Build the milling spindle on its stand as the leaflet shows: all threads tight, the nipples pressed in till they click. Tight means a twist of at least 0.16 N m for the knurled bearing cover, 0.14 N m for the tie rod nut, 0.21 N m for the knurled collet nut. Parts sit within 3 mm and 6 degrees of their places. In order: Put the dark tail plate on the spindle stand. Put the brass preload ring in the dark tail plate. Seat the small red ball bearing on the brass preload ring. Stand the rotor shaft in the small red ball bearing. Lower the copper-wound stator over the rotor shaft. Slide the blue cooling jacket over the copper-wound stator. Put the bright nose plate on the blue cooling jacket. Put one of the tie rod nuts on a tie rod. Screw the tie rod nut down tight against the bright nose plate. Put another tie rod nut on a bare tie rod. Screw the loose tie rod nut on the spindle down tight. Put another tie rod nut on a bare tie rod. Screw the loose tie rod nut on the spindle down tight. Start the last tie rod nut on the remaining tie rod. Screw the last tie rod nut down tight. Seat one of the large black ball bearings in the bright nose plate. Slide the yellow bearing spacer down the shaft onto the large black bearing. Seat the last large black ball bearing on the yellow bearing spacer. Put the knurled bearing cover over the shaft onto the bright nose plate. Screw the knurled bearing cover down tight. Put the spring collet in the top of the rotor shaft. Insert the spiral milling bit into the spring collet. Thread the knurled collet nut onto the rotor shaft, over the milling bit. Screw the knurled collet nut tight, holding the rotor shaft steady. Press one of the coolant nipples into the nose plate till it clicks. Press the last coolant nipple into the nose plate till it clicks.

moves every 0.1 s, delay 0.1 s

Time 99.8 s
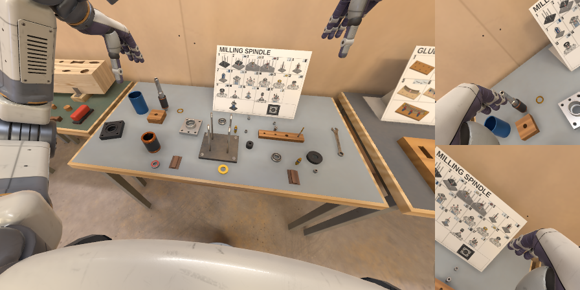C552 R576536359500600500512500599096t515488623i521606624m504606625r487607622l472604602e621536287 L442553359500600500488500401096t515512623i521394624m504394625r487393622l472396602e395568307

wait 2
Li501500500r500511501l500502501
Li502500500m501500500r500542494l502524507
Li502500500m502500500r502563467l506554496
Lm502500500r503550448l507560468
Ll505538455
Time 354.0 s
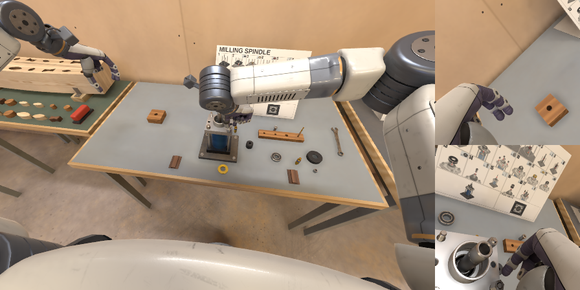C552 R516595345500600499562500578012t511526625i515562625m507543575r490540566l479539559e580532310 L408572374500600500471500404061t515491624i524416625m506415625r490460566l478461560e372550279

R491500479t504507499
R504500477t501502500
R515500486
R516501503i500492499e514496496
R508500520e506497498
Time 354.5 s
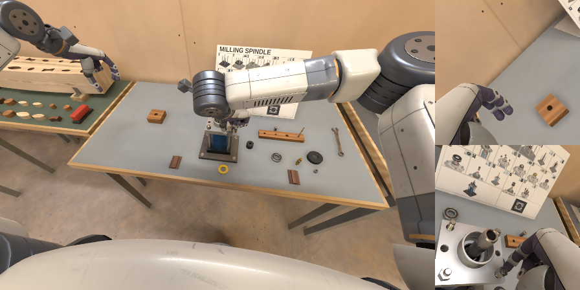C552 R514595339500600500562500578009t515531624i515567626m507543575r490540566l479539559e580532310 L408572374500600500471500404061t515491624i524416625m506415625r490460566l478461560e372550279

R495500524i500499500
R485501513
R485500495i500501500
R492500480t504505499
R504499477t501501500
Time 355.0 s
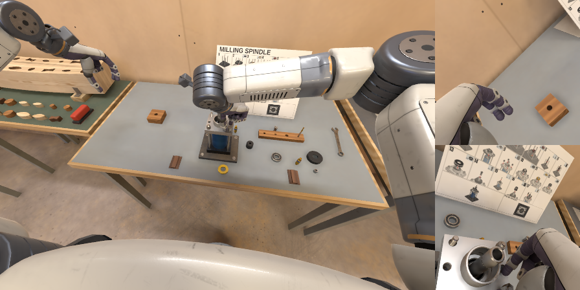C552 R512595345500600500562500578008t514529625i515563626m507543575r490540566l479539559e577532311 L408573374500600500471500404061t515491624i524416625m506415625r490460566l478461560e372550279

R515500486
R516501503i500492498
R508500521i500494499
R495500523i500499500
R485501513e483500504
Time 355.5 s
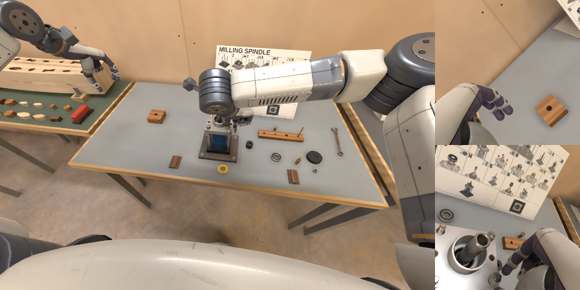C552 R516595343500600500562500578008t515530625i515563625m507543575r490540566l479539559e581533310 L408572374500600500471500404061t515491624i524416625m507415625r490460566l478461560e372550280

R485500495t504505499i500501500e487496502
R492500479t503506499
R505500477t501502499
R514500484
R512500490t500499500i500492499
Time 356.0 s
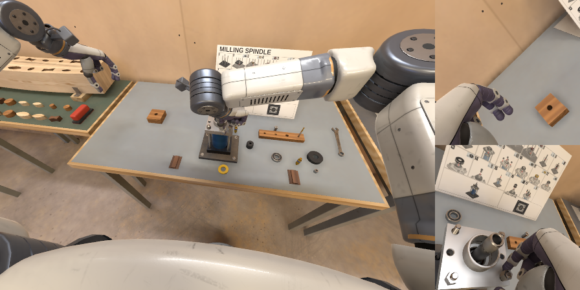C552 R513594340500600500562500578010t516531624i515570627m507544575r490540566l479539559e578532310 L408572374500600500471500404061t515491624i524416625m506415625r490460566l478461560e372550279

Ri500494499
R500500500i500499500
hold
hold
R501500500
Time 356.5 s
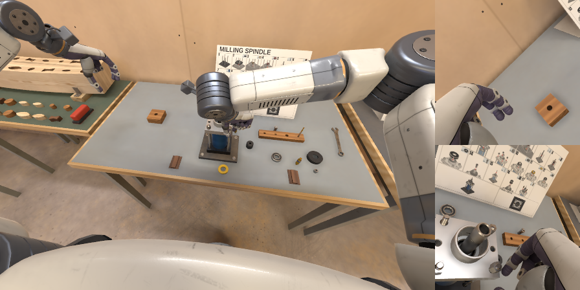C552 R516595338500600500562500578007t515530624i515563625m507543575r490540566l479539559e581532310 L408572374500600500471500404061t515491624i524416625m506415625r490460566l478461560e372550279

R501500500
R501500501
hold
hold
hold
